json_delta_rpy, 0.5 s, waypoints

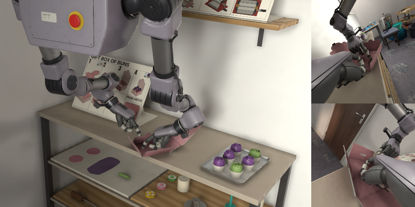R 415 -67 -4, -4 19 -98, -17 97 19, 0, tips 33 78 94, 27 111 121, 5 40 64, -11 38 58, -27 36 55. L 423 89 33, -7 -16 -98, -17 97 -15, 0, tips 33 -78 95, 27 -113 120, 5 -40 63, -11 -38 58, -27 -36 55. Base. Camera -873 -655 764, 84 40 -36, 44 -90 4

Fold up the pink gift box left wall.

{"right": {"position": {"x": -1.7, "y": 0.7, "z": 3.5}, "rotation": {"roll": -1.1, "pitch": -0.3, "yaw": -0.2}, "thumb": {"thumb_x": 0.3, "thumb_y": 0.7, "thumb_z": 0.1}, "index": {"index_x": -1.0, "index_y": -5.2, "index_z": 2.5}, "middle": {"middle_x": 0.0, "middle_y": 0.0, "middle_z": -0.1}, "ring": {"ring_x": 0.2, "ring_y": 0.1, "ring_z": -0.1}, "little": {"little_x": 0.4, "little_y": -0.5, "little_z": 0.7}}, "left": {"position": {"x": 32.3, "y": 41.2, "z": 42.1}, "rotation": {"roll": 1.6, "pitch": -2.4, "yaw": 0.0}, "thumb": {"thumb_x": 0.2, "thumb_y": -0.3, "thumb_z": 0.8}, "index": {"index_x": -0.5, "index_y": 2.5, "index_z": 0.8}, "middle": {"middle_x": 0.0, "middle_y": 0.0, "middle_z": -0.1}, "ring": {"ring_x": 0.2, "ring_y": 0.0, "ring_z": -0.1}, "little": {"little_x": 0.2, "little_y": -0.1, "little_z": 0.4}}, "base": {"forward": 0.1, "left": 0.1, "turn_left": 0.0}}
